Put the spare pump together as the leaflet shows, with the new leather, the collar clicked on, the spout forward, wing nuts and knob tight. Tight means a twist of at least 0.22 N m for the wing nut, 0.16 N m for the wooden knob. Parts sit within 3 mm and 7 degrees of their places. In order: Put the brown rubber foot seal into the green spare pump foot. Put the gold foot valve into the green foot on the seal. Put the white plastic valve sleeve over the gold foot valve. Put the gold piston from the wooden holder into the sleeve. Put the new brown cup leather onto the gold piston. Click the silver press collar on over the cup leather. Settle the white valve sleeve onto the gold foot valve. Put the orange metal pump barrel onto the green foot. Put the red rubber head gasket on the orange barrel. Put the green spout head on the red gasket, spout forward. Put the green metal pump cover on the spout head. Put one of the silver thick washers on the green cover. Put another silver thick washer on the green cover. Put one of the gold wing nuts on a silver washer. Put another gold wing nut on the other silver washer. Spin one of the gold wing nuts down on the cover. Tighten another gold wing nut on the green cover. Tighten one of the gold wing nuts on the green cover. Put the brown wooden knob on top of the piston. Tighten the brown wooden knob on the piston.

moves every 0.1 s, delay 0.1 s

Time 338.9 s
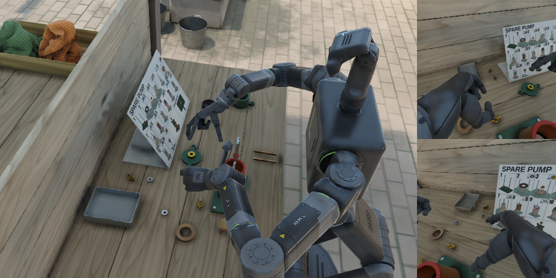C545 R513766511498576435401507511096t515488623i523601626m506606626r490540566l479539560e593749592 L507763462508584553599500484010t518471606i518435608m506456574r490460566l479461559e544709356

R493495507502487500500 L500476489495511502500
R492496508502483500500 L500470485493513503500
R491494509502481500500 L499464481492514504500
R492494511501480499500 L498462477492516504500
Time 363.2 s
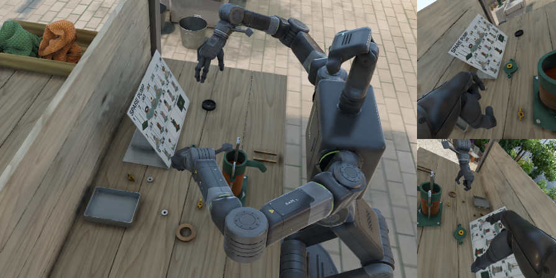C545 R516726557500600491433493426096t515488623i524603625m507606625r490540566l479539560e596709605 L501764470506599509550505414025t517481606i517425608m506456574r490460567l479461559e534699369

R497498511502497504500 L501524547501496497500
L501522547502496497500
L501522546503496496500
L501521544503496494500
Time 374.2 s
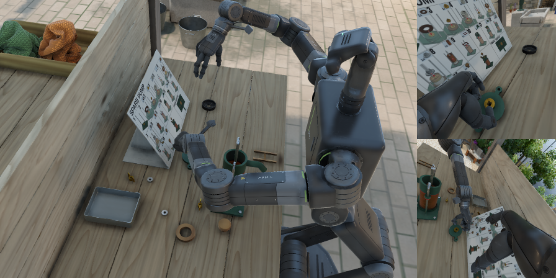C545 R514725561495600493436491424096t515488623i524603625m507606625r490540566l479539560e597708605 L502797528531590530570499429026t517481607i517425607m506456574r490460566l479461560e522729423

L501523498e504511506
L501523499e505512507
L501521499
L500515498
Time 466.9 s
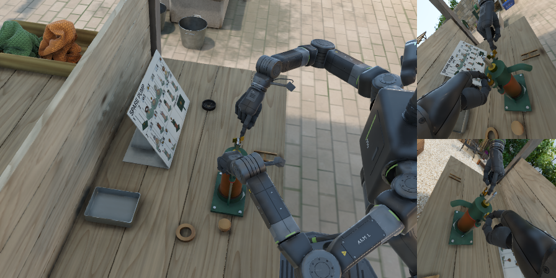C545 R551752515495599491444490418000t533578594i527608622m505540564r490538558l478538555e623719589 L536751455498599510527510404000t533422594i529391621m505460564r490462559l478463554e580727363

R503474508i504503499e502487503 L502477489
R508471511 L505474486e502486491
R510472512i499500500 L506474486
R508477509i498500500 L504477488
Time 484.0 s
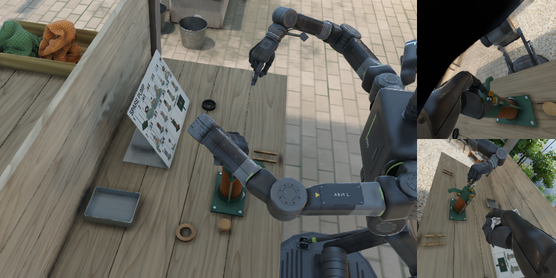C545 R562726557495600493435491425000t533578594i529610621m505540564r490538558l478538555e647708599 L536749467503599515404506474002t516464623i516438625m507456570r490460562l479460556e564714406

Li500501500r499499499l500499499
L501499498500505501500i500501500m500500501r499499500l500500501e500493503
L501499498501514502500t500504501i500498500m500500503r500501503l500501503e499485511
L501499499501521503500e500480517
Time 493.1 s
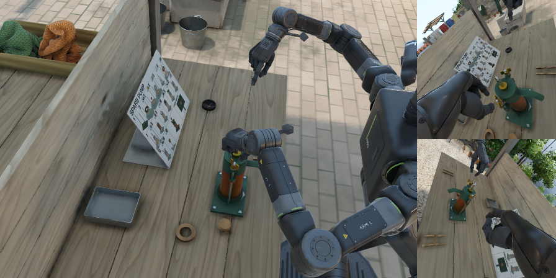C545 R562726556495600493435491425000t533578594i529610621m505540564r490538558l478538555e646708599 L538736465501599513554510416009t515470625i515436625m506456574r490460566l479461559e575711367

L501499501499481497500
L501500501500481497500e497493505
L500500501500481497500
L500500501500481497500
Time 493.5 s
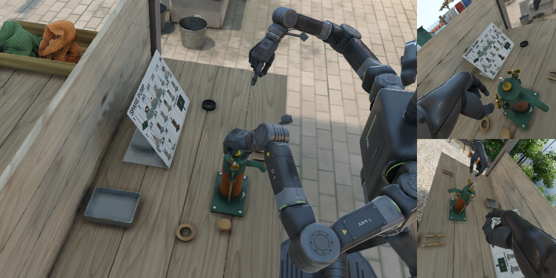C545 R562726556495600493435491425000t533578594i529610621m505540564r490538558l478538555e646708599 L538736465502599512575507434009t515470625i515436625m506456574r490460566l479461559e574709368

L500499501500481497500
L499499501500481497500
L499498501500481496500
L499499501501481497500
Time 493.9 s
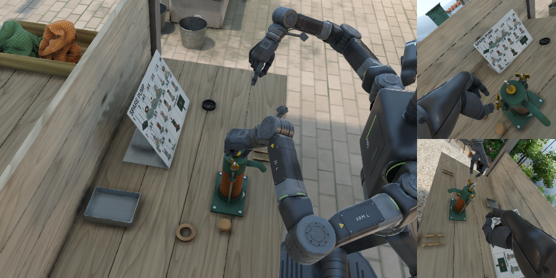C545 R562726556495600493435491425000t533578594i529610621m505540564r490538558l478538555e646708599 L538736466503599513590503456009t515470625i515436625m506456574r490460566l479461559e572707372

L499498501501481497500
L499499502501482498500e495493513
L499499502501484498500
L500504501501489499500
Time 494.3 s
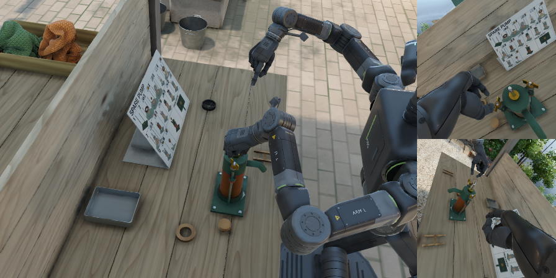C545 R562726556495600493435491425000t533578594i529610621m505540564r490538558l478538555e646708599 L537736468503599515598500481009t515470625i515436625m506456574r490460566l479461559e570705378

L501509499501494499500
L501508498
L501503498
hold
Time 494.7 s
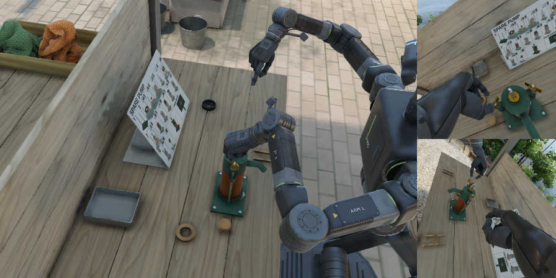C545 R562726556495600493435491425000t533578594i529610621m505540564r490538558l478538555e647708599 L536739468503599517599499489009t515470625i515436625m506456574r490460566l479461559e569706379

hold
hold
L501506499
L501513498
L501518498
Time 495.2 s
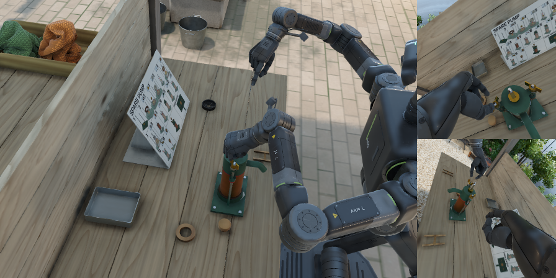C545 R562726557495600493435491425000t533578594i529610621m505540564r490538558l478538555e647708599 L537739468503599517599499489009t515470625i515436625m506456574r490460566l479461559e569706379

L501517499
L501515499
L501512498
L501506498
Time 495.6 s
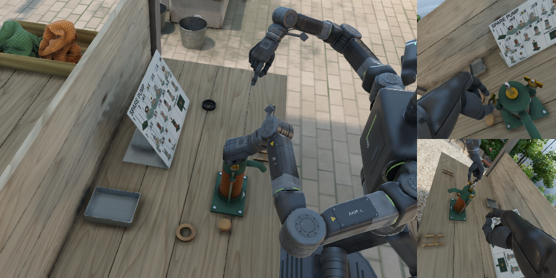C545 R562726556495600493435491425000t533578594i529610621m505540564r490538558l478538555e647708599 L537747468503599517599499489009t515470625i515436625m506456574r490460566l479461559e570711379

L501502498
hold
hold
hold
L501499499500513502500
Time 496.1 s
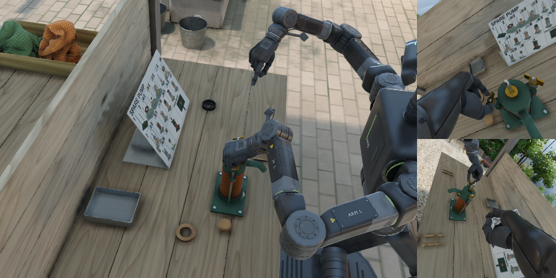C545 R562726556495600493435491425000t533578594i529610621m505540564r490538558l478538555e647708599 L537749468503599517599499489009t515470625i515436625m506456574r490460566l479461559e570712379

L501499499500526505500e508501480
L500499498501532506500
L501499498501533505500
L501499498501533505500
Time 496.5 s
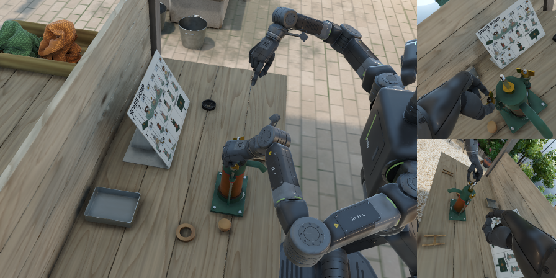C545 R562726556495600493435491425000t533578594i529610621m505540564r490538558l478538555e647708599 L537749468503599515592503461010t515471625i515436625m506456574r490460566l479461559e572712373

L500499498502534505500
L500499498502533505500
L500499498502531505500t498500499
L500499498501520504500t497500499
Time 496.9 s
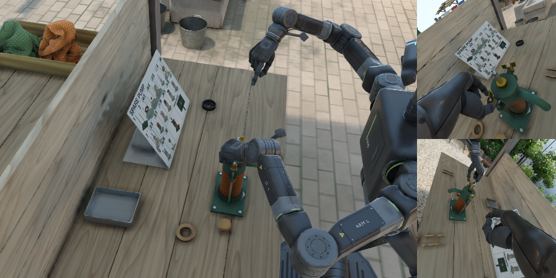C545 R562726556495600493435491425000t533578594i529610621m505540564r490538558l478538555e647708599 L537749467503599515565509424010t517471625i515435625m506456574r490460566l479461559e575714367

L500499498501508501500t496500499
hold
Lt495500500
hold
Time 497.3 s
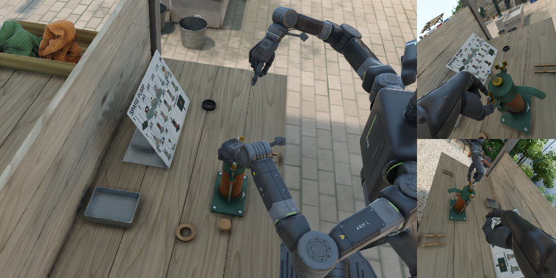C545 R562726557495600493435491425000t533578594i529610621m505540564r490538558l478538555e647708599 L537749467503599516550512414010t517471624i515435625m506456574r490460566l479461559e576715367

L501499498500506501500i499501500
L501499499500515503500t495500500
L500499499501522504500i500502500e498502504
L501499499501524504500
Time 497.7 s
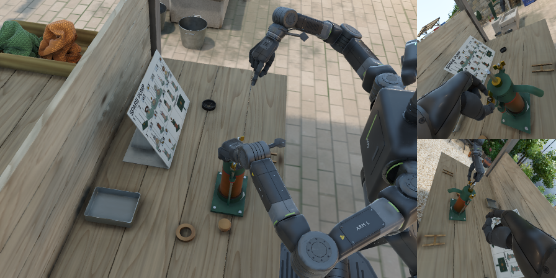C545 R562726557495600493435491425000t533578594i529610621m505540564r490538558l478538555e647708599 L537749467503599515542512410010t516470624i515435626m506456574r490460566l479461559e576716367

L501499498501520503500
Lt495500500i500502500
hold
L500499499500501500500
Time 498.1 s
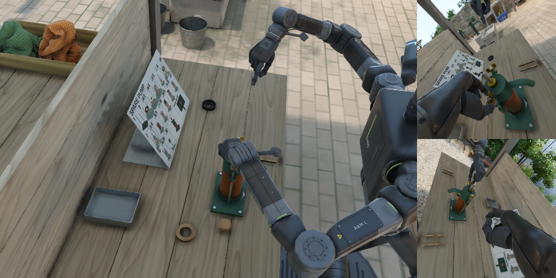C545 R562726557495600493435491425000t533578594i529610621m505540564r490538558l478538555e647708599 L537749467503599516518515403010t515471624i515435626m506456574r490460566l479461559e575717369

Lt496501500i500503499
hold
L501499498500502501500
L501500498500514502500
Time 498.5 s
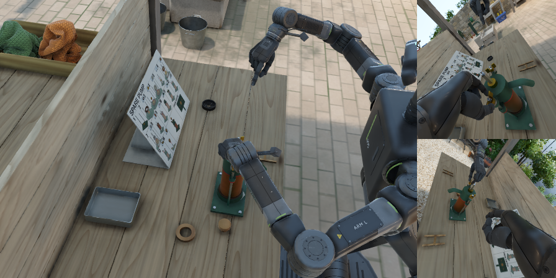C545 R562726557495600493435491425000t533578594i529610621m505540564r490538558l478538555e647708599 L537749467503599515517515403010t515471625i515436626m506456574r490460566l479461559e575717369

L500500499501528504500
L500500499501536505500
L500499499501535506500i500503499
L501499499501523504500t496500499
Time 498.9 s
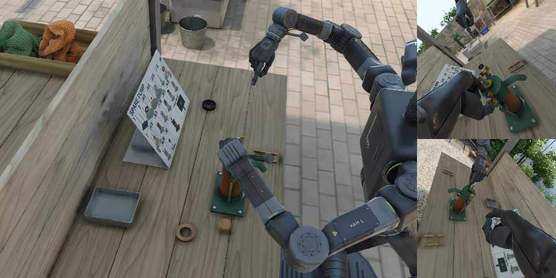C545 R562726556495600493435491425000t533578594i529610621m505540564r490538558l478538555e647708599 L537749467503599515486515402011t515471625i515435626m506456574r490460566l479461559e572720375

hold
L501499498500502500500i500503499
Lt495499499
Lt495499500
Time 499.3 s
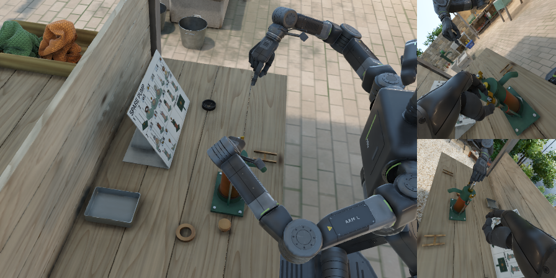C545 R562726556495600493435491425000t533578594i529610621m505540564r490538558l478538555e647708599 L537749467503599515466515407011t515472624i515435625m506456574r490460566l479461559e571721379

L501499499500508502500
L501499499501522504500
L501499499501533505500t495499499i500504499e490494530
L501499499501537505500
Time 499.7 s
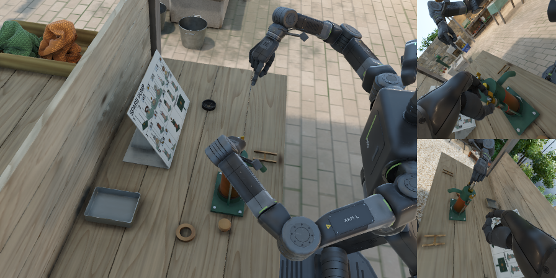C545 R562726556495600493435491425000t533578594i529610621m505540564r490538558l478538555e647708599 L537749467503599515454514412011t515471625i515435625m506456574r490460566l479461559e569720382

L501499499500530505500t495498499
R501498498 L501499498500516503500
hold
Li500505499
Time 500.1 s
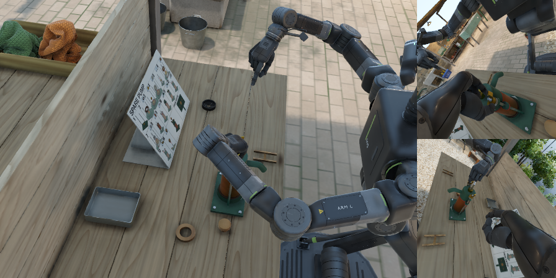C545 R562726557495600493435491425000t533578594i529610621m505540564r490538558l478538555e646708599 L536749467503599515424511437011t517472624i515435625m506456574r490460566l479461559e566718393

Lt493497499
L501499498500502500500i501505499
L501499498500510502500i501506499
L501499498501519503500t493497499
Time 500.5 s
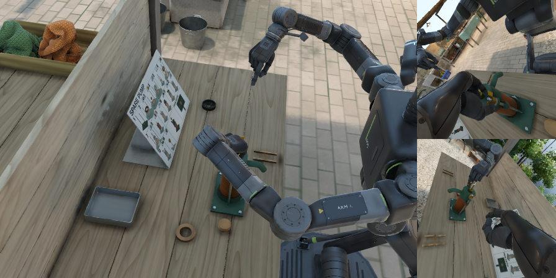C545 R562726556495600493435491425000t533578594i529610621m505540564r490538558l478538555e646708599 L536749467503599515423512437011t516471624i515435625m506456574r490460566l479461559e566718394

L502499498501524504500t492497499
L501499498500524504500
L501500498500516503500
Li501507499
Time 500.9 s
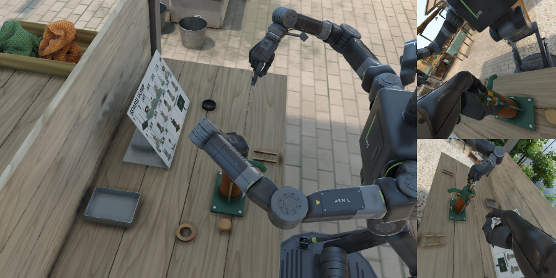C545 R562726557495600493435491425000t533578594i529610621m505540564r490538558l478538555e646708599 L536749467503599515408509461011t516472625i515435626m506456574r490460566l479461559e565716402

Lt491496499
Lt490496498i501507498
hold
L501500498500506501500t490495498e500494505
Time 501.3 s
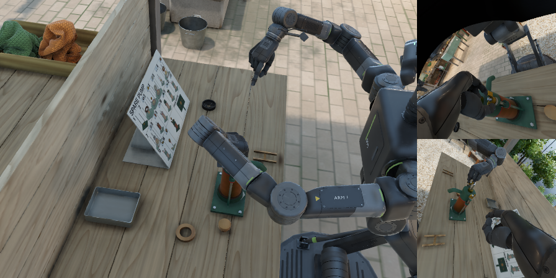C545 R562726556495600493435491425000t533578594i529610621m505540564r490538558l478538555e646708599 L536749467503599515406508466011t516472625i515435626m506456574r490460566l479461559e565716403

L501500498500515503500i501507498e499487512
L501499498500522504500t490495498e499482519
L501499498500525504500i501508498e501479520
L501499498501521504500
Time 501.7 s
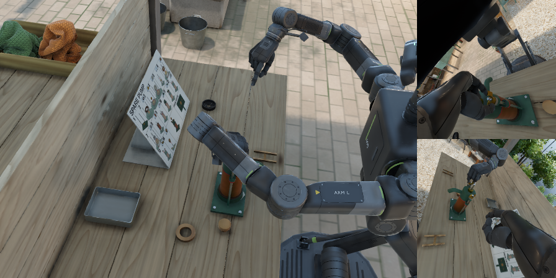C545 R562726556495600493435491425000t533578594i529610621m505540564r490538558l478538555e646708599 L536749467503599515402505482011t516471625i515435625m506456574r490460566l479461559e564711407

L501499497
Lt488494497
L501499497500502501500
Lt487494497
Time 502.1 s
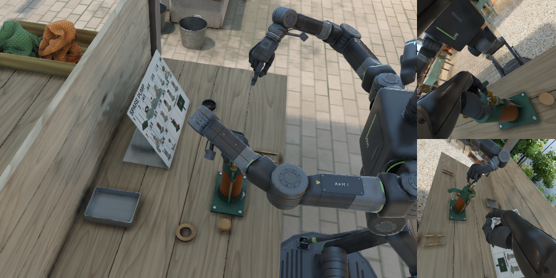C545 R562726557495600493435491425000t533578594i529610621m505540564r490538558l478538555e646708599 L536749467503599515400503499011t517472625i515435625m506456574r490460566l479461559e564708411

L501499497500503501500i501508498e500495503
L501499497500511502500t486493497e502489507
L501499497501520504500i502509498e501481514
L501499497501525505500t485493496e503477515
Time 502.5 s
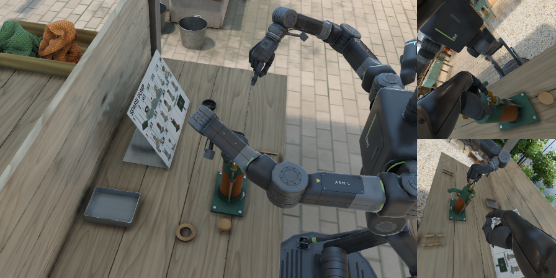C545 R562726556495600493435491425000t533578594i529610621m505540564r490538558l478538555e646708599 L536749467503599515400502504011t517472625i515435625m506456574r490460566l479461559e564706412

L500499497501524504500e504479516
L500499496500516503500t484492496
L500499496500508502500
hold
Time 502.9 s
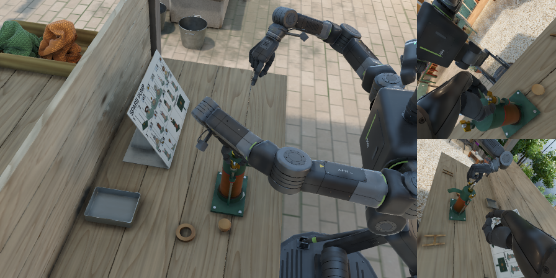C545 R562726557495600493435491425000t533578594i529610621m505540564r490538558l478538555e646708599 L536749467503599515405498531012t517472624i515435625m506456574r490460566l479461559e565699418

Lt484491496
hold
L500499497500496500500
L500499497500486499500
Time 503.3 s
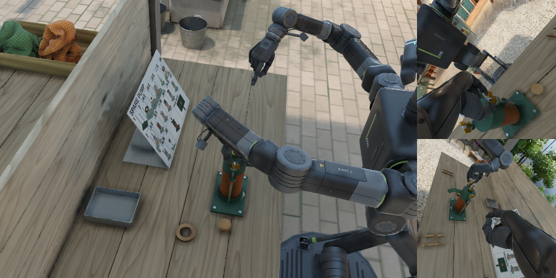C545 R562726557495600493435491425000t533578594i529610621m505540564r490538558l478538555e646708599 L536749467503599514405498532011t517472624i515435625m506456574r490460566l479461559e565699418

L501500497500478498500i502510498e498502485
L501499498500475497500t487491497
L501495499500479497500
L501488500t493492498
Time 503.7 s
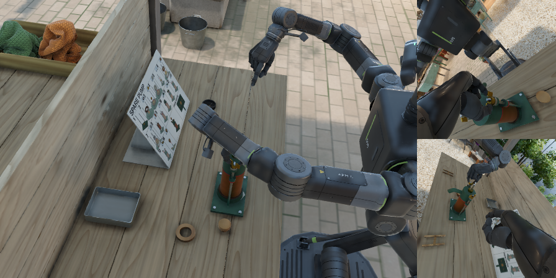C545 R562726556495600493435491425000t533578594i529610621m505540564r490538558l478538555e646708599 L536749466503599514400503499009t508470624i515437626m506456574r490460566l479461559e565700411

L502480500t495493498i501508498
L502473500t497494498e503484502
L501474498t505500500i500498500
L500476498t510506502i499493501
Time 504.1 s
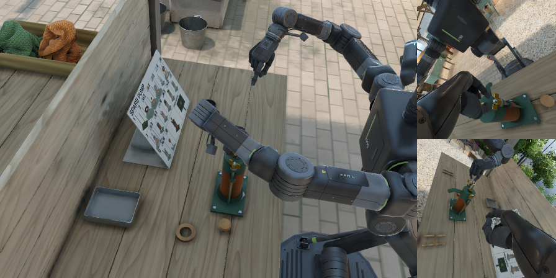C545 R562726557495600493435491425000t533578594i529610621m505540564r490538558l478538555e647708599 L536741467502599515400503497000t504463622i516444624m506456574r490460566l479461559e565697411

L500483497t509507502i499493501
L501491498i499495501
L501497499
Lt501501500
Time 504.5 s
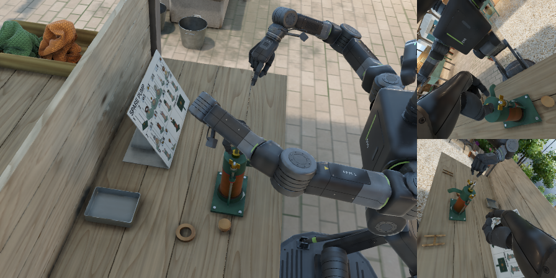C545 R562726556495600493435491425000t533578594i529610621m505540564r490538558l478538555e646708599 L536736466503599515400503498009t514470624i516437625m506456574r490460566l479461559e566693412

L501499499
L501499499500499500500
L501499499500494500500
L501499499499489499500
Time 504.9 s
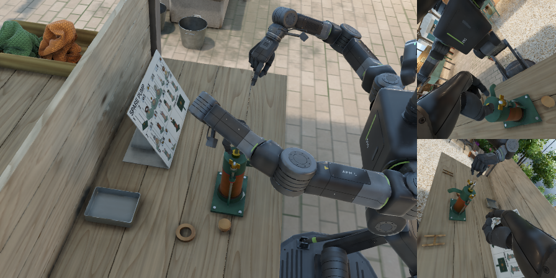C545 R562726556495600493435491425000t533578594i529610621m505540564r490538558l478538555e646708599 L536735467502599514400503496010t515471624i515436625m506456574r490460566l479461559e566693412

L501498498499484498500
L502498499499482497500
L501499499499480497500e500499483
L501499500499480497500
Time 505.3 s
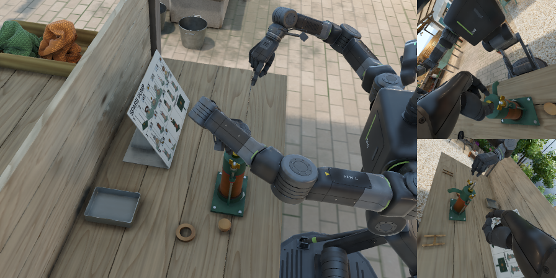C545 R562726556495600493435491425000t533578594i529610621m505540564r490538558l478538555e646708599 L536735467502599513404506474010t515471624i515436625m506456574r490460566l479461559e565694406

L501499499499480498500
L501499499500480498500
L501499499500480497500
L501499499500480497500
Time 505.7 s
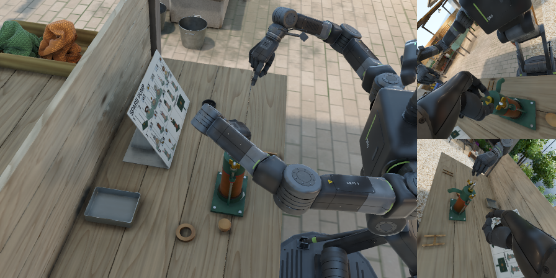C545 R562726556495600493435491425000t533578594i529610621m505540564r490538558l478538555e647708599 L536735467502599512415508448010t515471624i515436625m506456574r490460566l479461559e566694398

L501499499500480497500
L500498498501480497500
L500498498501481497500
L501499499501482497500
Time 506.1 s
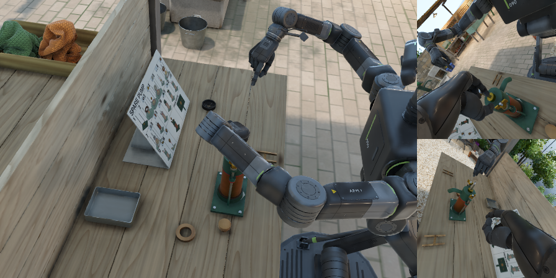C545 R562726556495600493435491425000t533578594i529610621m505540564r490538558l478538555e647708599 L536735467503599513434512426010t515471624i515436625m506456574r490460566l479461559e567694390

L502499499501484498500
L502499499501487499500
L501499499501492499500
hold
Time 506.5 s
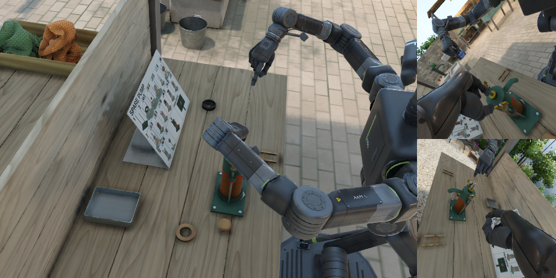C545 R562726556495600493435491425000t533578594i529610621m505540564r490538558l478538555e647708599 L537735467503599515451514414010t515471624i515436625m506456574r490460566l479461559e569694383

L501499499500500500500
hold
hold
Le499506500
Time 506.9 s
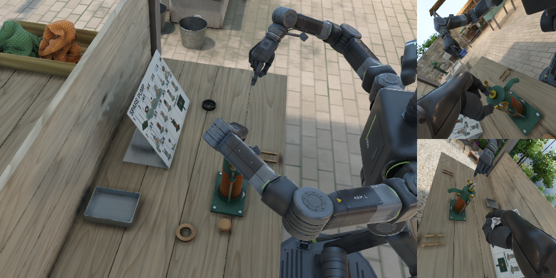C545 R562726556495600493435491425000t533578594i529610621m505540564r490538558l478538555e647708599 L537735467503599515452514414010t515471624i515436625m506456574r490460566l479461559e570694382

Le498514500
Le496523502
Le498524501
Le497527504
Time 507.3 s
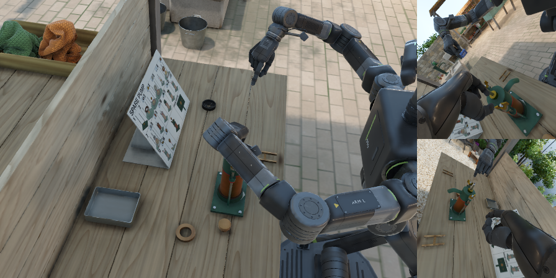C545 R562726556495600493435491425000t533578594i529610621m505540564r490538558l478538555e646708599 L537735467503599515452514414010t515471624i515436625m506456574r490460566l479461559e569702382

Le497525506
Le498526507
Le499525507
Le499525510
